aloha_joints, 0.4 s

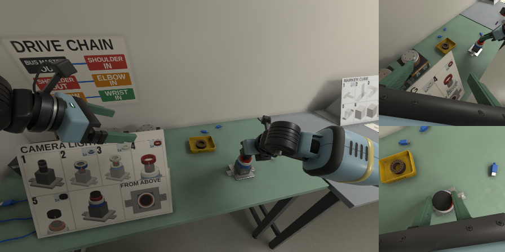R joints 89 55 -74 118 -130 79 62, 535 -251 133, 55 0 -83, 1 -100 1, 38. L joints 89 57 -42 133 77 -76 -161, 456 167 336, 59 -51 -63, -73 -67 -14, 110. Torso joints 465. Base. Camera 163 -3 547, 80 -3 -60, -4 -100 0
[1.549, 0.989, -0.729, 2.313, 1.344, -1.323, -2.803, 1.00, 1.546, 0.953, -1.291, 2.065, -2.274, 1.377, 1.087, 0.34, 0.465, 0.000, 0.000, 0.000]

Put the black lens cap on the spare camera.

[1.549, 0.989, -0.729, 2.313, 1.344, -1.323, -2.803, 1.00, 1.526, 0.947, -1.298, 2.053, -2.291, 1.368, 1.097, 0.23, 0.465, 0.000, 0.000, 0.000]
